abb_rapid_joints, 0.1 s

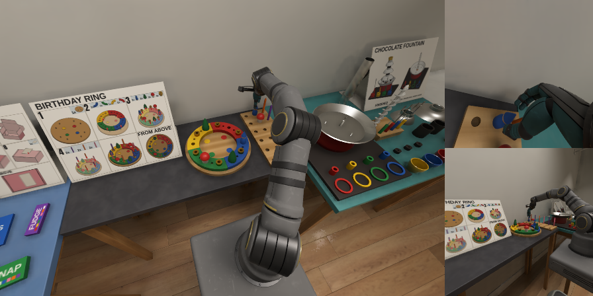R joints 38 48 29 61 -42 43 34, 631 -248 84, 0 0 -100, 82 -58 -1, 39, tips 13 14 105, 18 65 105, 4 65 105. Torso joints 450. Base. Camera 12 133 617, 60 -20 -78, -32 -95 0
MoveAbsJ [38.3,48.5,28.9,61.3,-42.2,42.5,34.1], vmax, fine, tool0;
g_MoveTo 38.7;
Set_thumb [12.6,13.6,104.7];
Set_index [17.8,64.8,105.3];
Set_middle [3.8,65.1,105.1];
Set_torso [449.8];
Set_base [0.0,0.0,0.0];

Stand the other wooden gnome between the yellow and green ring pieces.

MoveAbsJ [37.5,50.0,26.6,64.1,-43.8,38.0,36.8], vmax, fine, tool0;
g_MoveTo 38.8;
Set_thumb [12.4,13.2,104.6];
Set_index [17.8,64.9,105.5];
Set_middle [3.8,65.7,105.1];
Set_base [0.0,-0.1,0.0];
